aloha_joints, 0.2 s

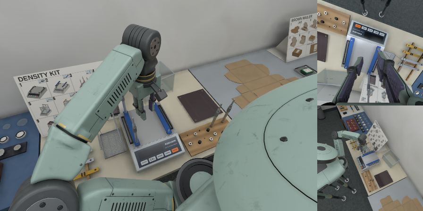R joints -68 119 49 117 43 107 109, 515 -31 1101, 0 0 -100, -7 100 0, 34. Torso joints 604. Base. Camera 207 156 1542, 51 -40 -76, -60 -80 1
[-1.188, 2.083, 0.851, 2.045, 0.756, 1.864, 1.895, 0.28, 0.604, 0.000, 0.000, 0.000]

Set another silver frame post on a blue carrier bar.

[-1.037, 2.101, 0.856, 2.074, 0.740, 1.828, 1.487, 0.28, 0.604, 0.000, 0.000, 0.000]
